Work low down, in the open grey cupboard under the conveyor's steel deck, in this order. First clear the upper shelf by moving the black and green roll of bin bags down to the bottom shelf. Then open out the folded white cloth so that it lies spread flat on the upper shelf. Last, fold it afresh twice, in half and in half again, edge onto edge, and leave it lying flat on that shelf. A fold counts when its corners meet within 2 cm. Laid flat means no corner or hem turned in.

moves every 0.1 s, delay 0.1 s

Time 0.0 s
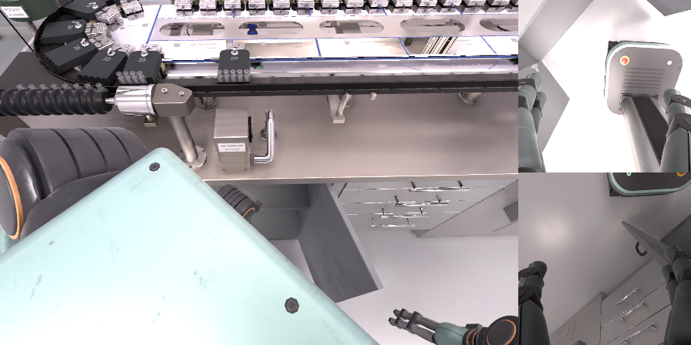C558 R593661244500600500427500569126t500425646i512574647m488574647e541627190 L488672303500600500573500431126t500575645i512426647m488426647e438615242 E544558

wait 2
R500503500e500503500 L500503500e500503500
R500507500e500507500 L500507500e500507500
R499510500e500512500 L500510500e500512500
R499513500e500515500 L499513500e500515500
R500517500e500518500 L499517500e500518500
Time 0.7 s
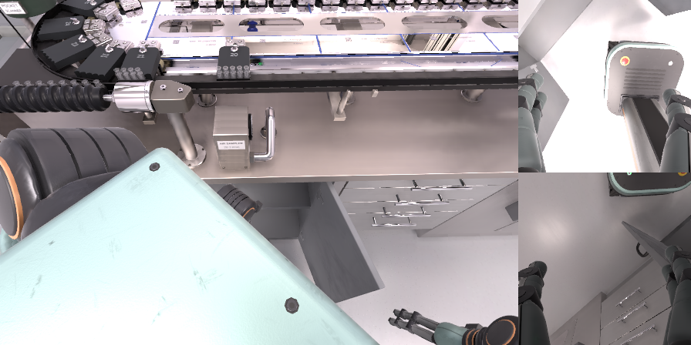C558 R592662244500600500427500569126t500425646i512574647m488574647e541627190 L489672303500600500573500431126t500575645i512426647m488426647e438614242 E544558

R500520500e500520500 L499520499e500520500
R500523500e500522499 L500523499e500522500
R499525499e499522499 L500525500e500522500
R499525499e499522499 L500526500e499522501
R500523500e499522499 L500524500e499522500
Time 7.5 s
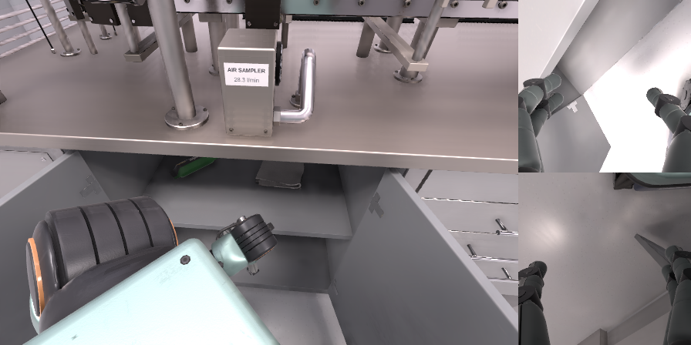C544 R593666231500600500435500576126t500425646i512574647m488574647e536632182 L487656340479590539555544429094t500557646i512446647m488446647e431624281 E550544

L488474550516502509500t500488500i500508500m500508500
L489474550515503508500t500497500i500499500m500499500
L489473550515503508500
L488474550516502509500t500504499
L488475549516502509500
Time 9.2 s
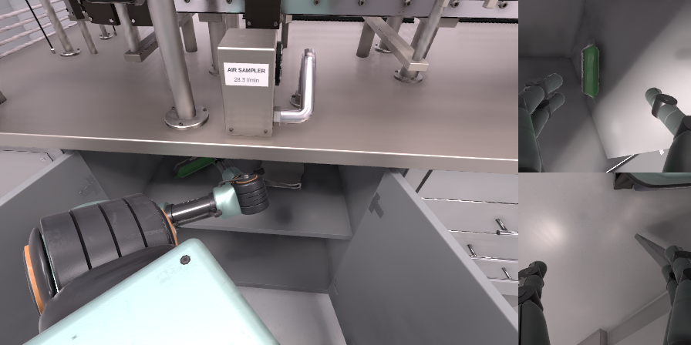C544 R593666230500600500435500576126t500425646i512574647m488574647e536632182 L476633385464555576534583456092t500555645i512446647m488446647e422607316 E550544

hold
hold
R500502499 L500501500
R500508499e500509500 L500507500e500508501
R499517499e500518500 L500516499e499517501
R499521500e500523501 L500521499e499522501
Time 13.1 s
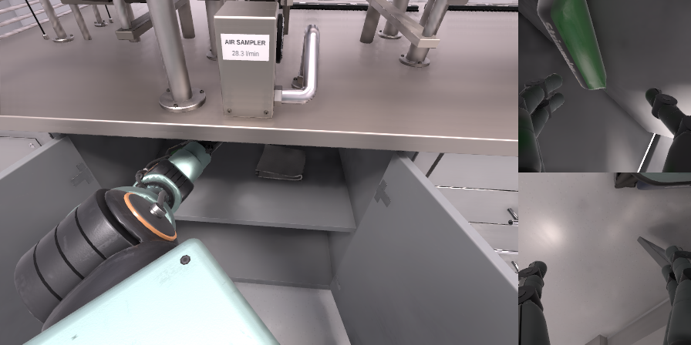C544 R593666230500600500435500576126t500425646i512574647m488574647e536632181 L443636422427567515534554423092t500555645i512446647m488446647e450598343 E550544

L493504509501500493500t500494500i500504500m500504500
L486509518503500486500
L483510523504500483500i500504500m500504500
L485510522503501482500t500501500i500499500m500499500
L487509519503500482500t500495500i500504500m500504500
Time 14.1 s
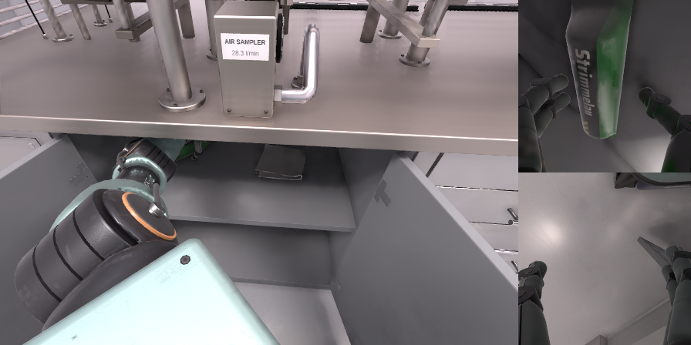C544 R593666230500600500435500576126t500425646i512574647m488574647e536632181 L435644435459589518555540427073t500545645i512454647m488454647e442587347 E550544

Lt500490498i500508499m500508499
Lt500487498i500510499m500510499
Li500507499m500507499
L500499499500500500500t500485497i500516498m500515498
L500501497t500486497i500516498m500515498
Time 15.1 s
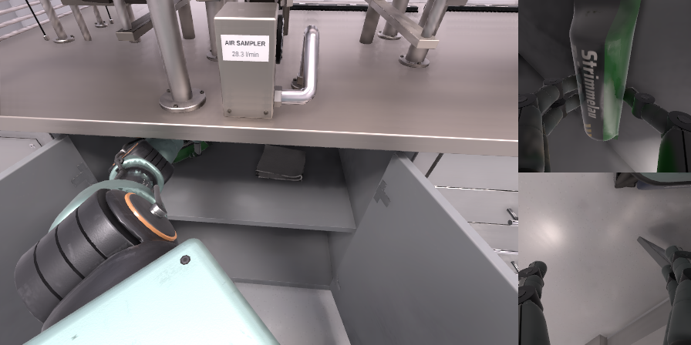C544 R593666230500600500435500576126t500425646i512574647m488574647e536632182 L435645435459589519556541427045t500529644i512467647m488468646e441588347 E550544

Lt500517500i500485500m500485500
Lt500508500i500494500m500495500
L500501499t500496500i500505500m500505500
L499501500501502500500t500495500i500505500m500505500
L498502502501504500500i500505500m500505500
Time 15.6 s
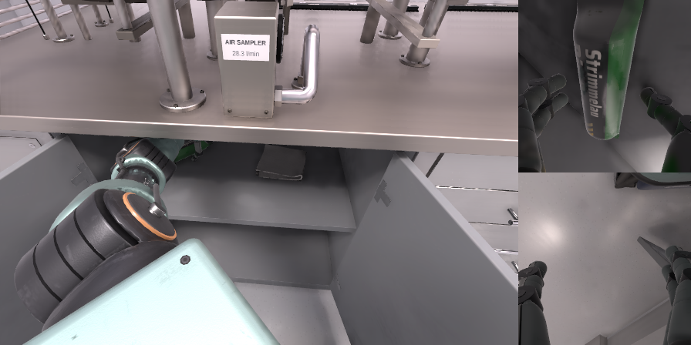C544 R593666230500600500435500576126t500425646i512574647m488574647e536632181 L435644435460590518556540427078t500548645i512453647m488453646e441587347 E550544

L496502503501504500500i500505500m500505500
L497502502501503499500i500505500m500505500
L498502501501502500500t500496500i500505500m500505500
Lt500495500i500505500m500505500
Li500505500m500505500
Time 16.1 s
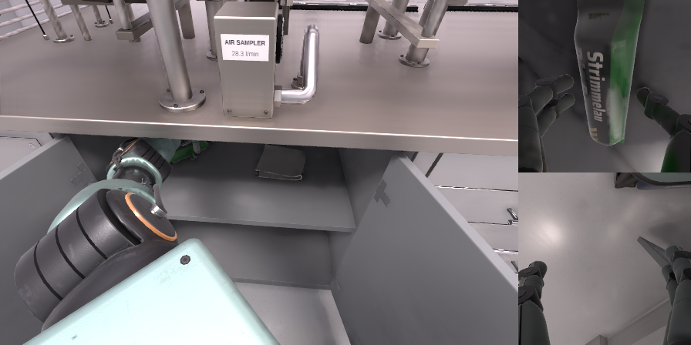C544 R593666230500600500435500576126t500425646i512574647m488574647e536632182 L434645436462590522552540425068t500544645i512459647m488459647e440587346 E550544

Lt500495501i500505500m500505500
Lt500495501i500505500m500505500
L499499499t500495501i500505500m500505500
Lt500495500i500505500m500505500
Lt500495500i500505500m500505500
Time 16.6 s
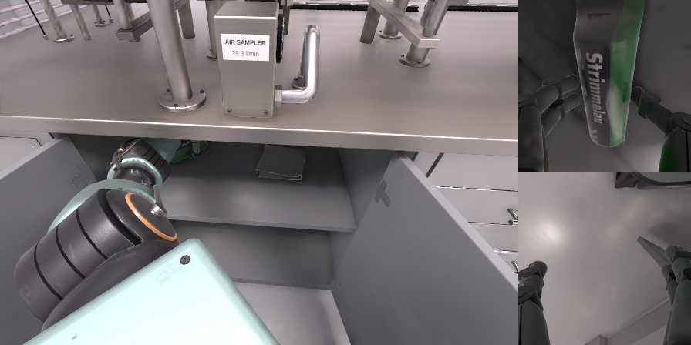C544 R593666230500600500435500576126t500425646i512574647m488574647e536632181 L434645436462590522552540425052t500535646i512466647m488466647e439587346 E550544

Lt500498500i500505500m500505500
Lt500501500i500501500m500505500
Lt500499500m500501500
Lt500490498i500506499m500505499
L500496499503500502500t500480495i500513497m500511497
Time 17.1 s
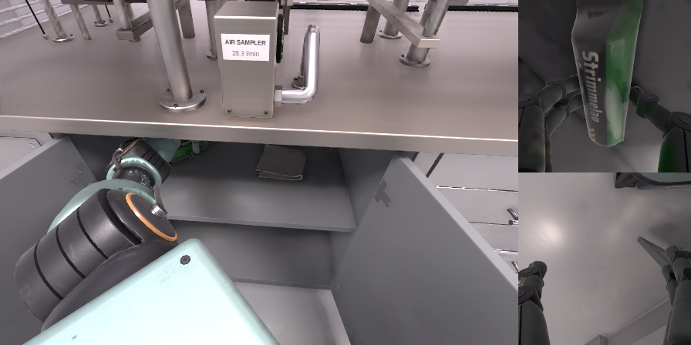C544 R593666230500600500435500576126t500425646i512574647m488574647e536632181 L434645436461590522552541425048t500534646i512469647m488471647e439587346 E550544

L500490499508500506500t500474492i500520495m500518495
L502484498513500511500
L506481495515500513500t500475492i500520495m500519495
L513482490514502511500
L524485482512506508500
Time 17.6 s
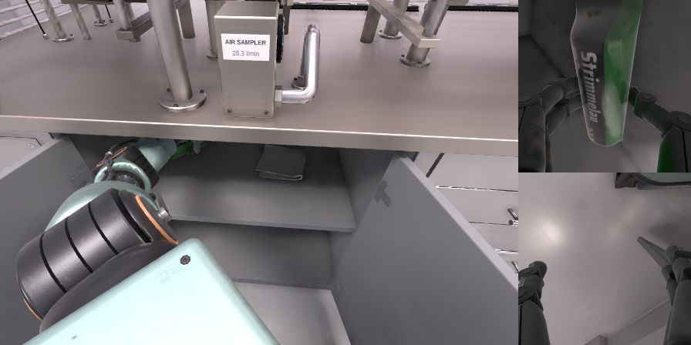C544 R593666230500600500435500576126t500425646i512574647m488574647e536632181 L434641436450579535545558432043t500531645i512470647m488471646e433588342 E550544

L535488474510509506500
L542490469509510505500
L546490466508511505500
L547490466508511505500
L545490466508511505500
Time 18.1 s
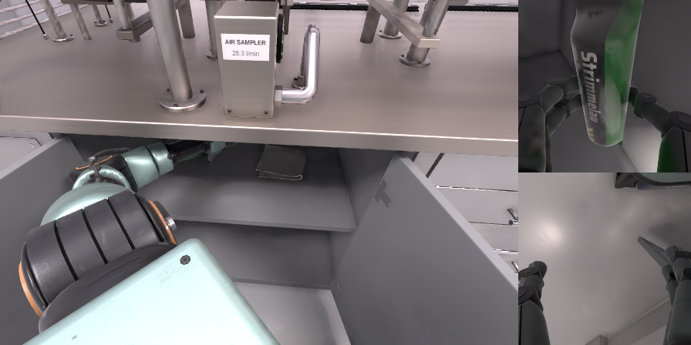C544 R593666230500600500435500576126t500425646i512574647m488574647e536632181 L452635423449565557527575439043t500531645i512470647m488471646e425589336 E550544

L544490463508511505500
L541489461507511504500
L538488460504509503500
L534487458501507502500
L532487455498506501500
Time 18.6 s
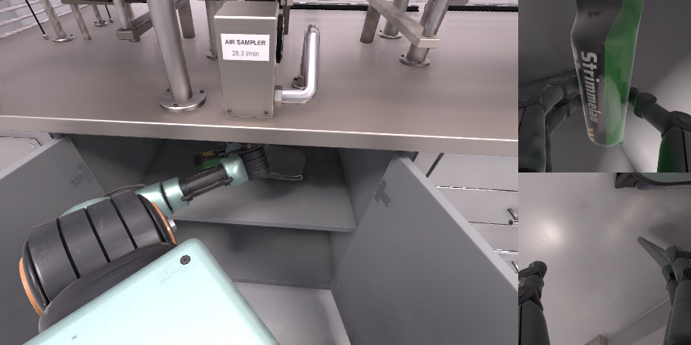C544 R593666230500600500435500576126t500425646i512574647m488574647e536632181 L475630405457553573510583445043t500531645i512470647m488471646e430606325 E550544

L529487453497506501500
L526489452496506500500
L524493451496506500500
L521499452496505500500
L518506454494506500500
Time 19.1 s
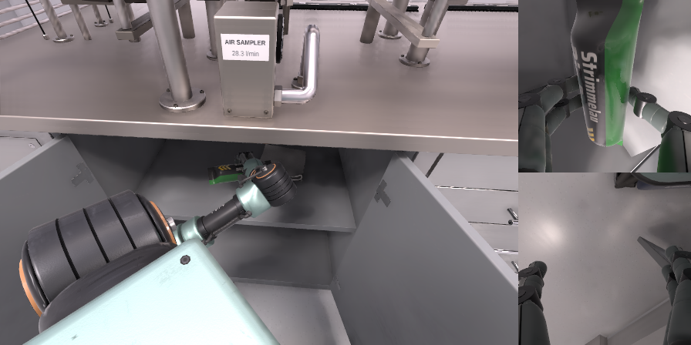C544 R593666230500600500435500576126t500425646i512574647m488574647e536632181 L490625381465557574503580440043t500531645i512470647m488471646e445624306 E550544

L514514457490507498500
L510522459487507496500
L507530460485507495500
L506535461485508495500
L505538462485508495500
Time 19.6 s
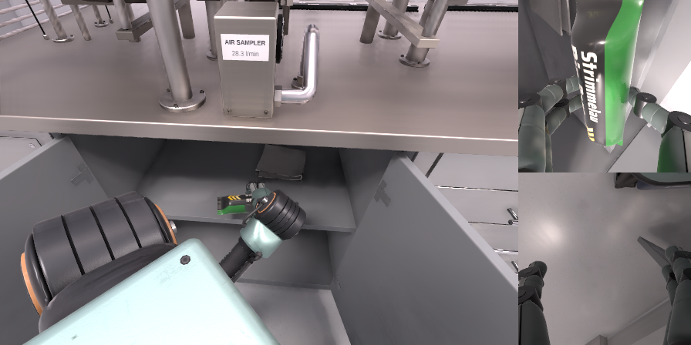C544 R593666230500600500435500576126t500425646i512574647m488574647e536632182 L497635358477572566498567426043t500531645i512470647m488471646e455631278 E550544

L504540461484508494500
L503540462484508494500
L502533468487507495500
L501519481492504498500
L501504494497501499500
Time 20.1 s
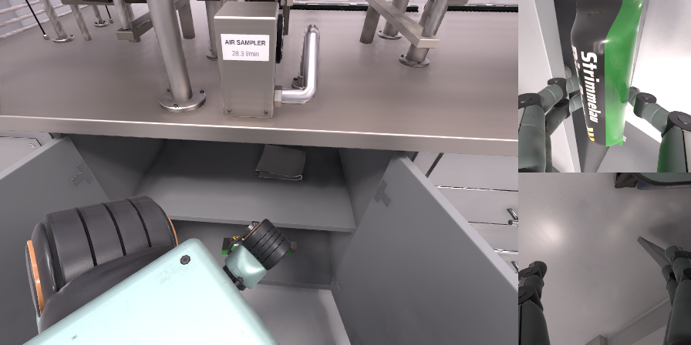C544 R593666230500600500435500576126t500425646i512574647m488574647e536632182 L499655339492588547492546412043t500531645i512470647m488471646e446628263 E550544

hold
hold
hold
hold
L500499501
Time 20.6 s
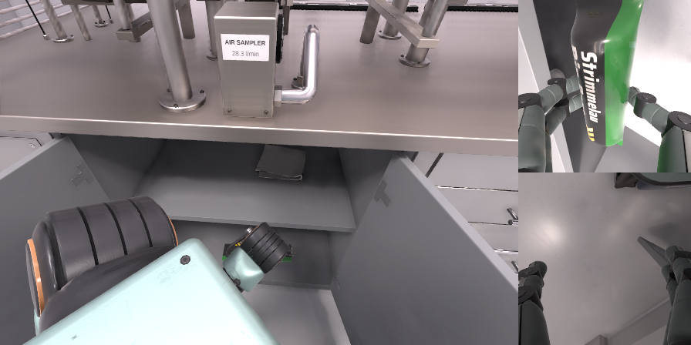C544 R593666230500600500435500576126t500425646i512574647m488574647e536632182 L500657337493589544492544411043t500531645i512470647m488471646e446628263 E550544

hold
hold
hold
R500500500 L500500499
R500504500e500505500 L500504499e500505499
R500511500e500512500 L499510500e500511499
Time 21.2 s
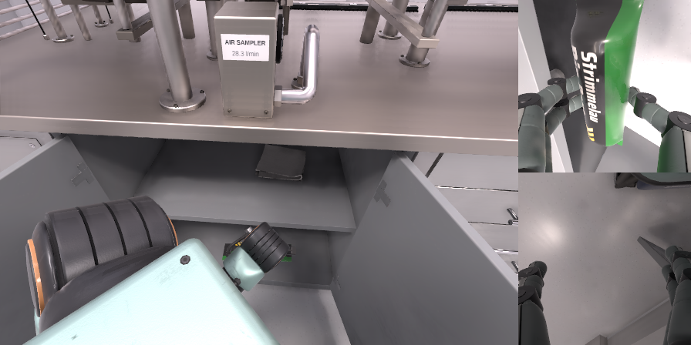C544 R593666231500600500435500576126t500425646i512574647m488574647e536632182 L500657338493589544492544411043t500531645i512470647m488471646e445628263 E550544

R499518499e500518500 L499517500e500519500
R499523499e499521499 L500522500e500521499
R500526500e499522499 L500525499e500522498
R500525500e499522499 L500525499e499521498
R500523500e500521500 L499522500e500521499
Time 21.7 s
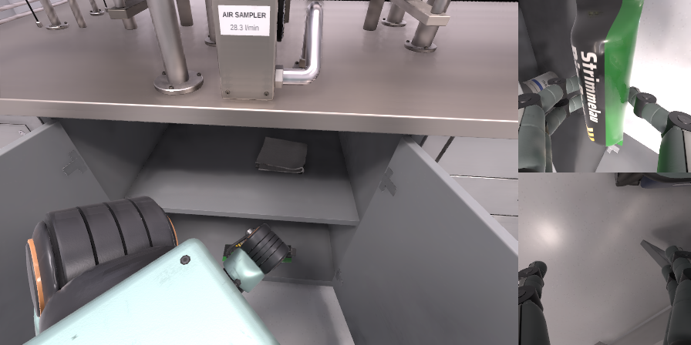C544 R593668230500600500435500576126t500425646i512574647m488574647e535632181 L500659338493589544492544411043t500531645i512470647m488471646e445628263 E550544

R500520500e500521500 L500519500e500521500
R500519500e500521500 L500517500e501521500
R500520500e500522500 L500519500e501522500
R500520500e500522500 L500520500e500522500
R500520500e500521500 L500520500e500521500
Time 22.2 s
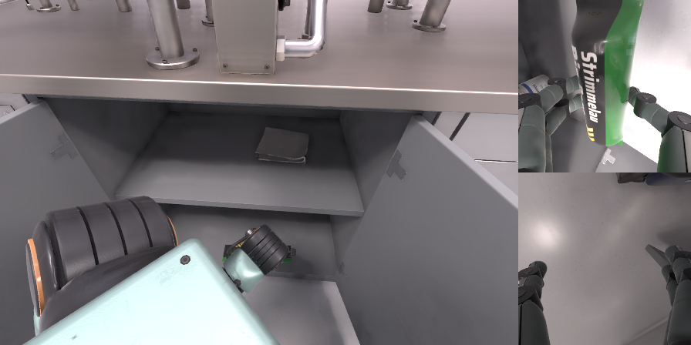C544 R593668231500600500435500576126t500425646i512574647m488574647e535632181 L500659338493589545492544411043t500531645i512470647m488471646e445628263 E550544

R500520500e500521500 L500519500e500521499
R499521499e500521499 L499519499e500521499
R499520499e500521500 L499519499e500521499
R500519500e500521500 L500518500e501521500
R500515500e502521501 L500514500e502522501
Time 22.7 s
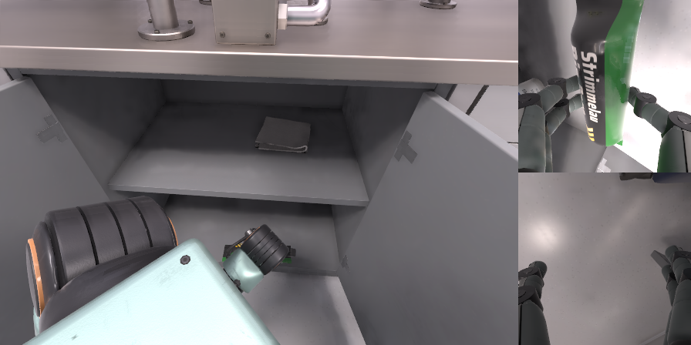C544 R593668230500600500435500576126t500425646i512574647m488574647e535630181 L500659338493589545492544411043t500531645i512470647m488471646e445626263 E550544

R500508500e502516501 L500507500e502516501
hold
L500499500
hold
hold
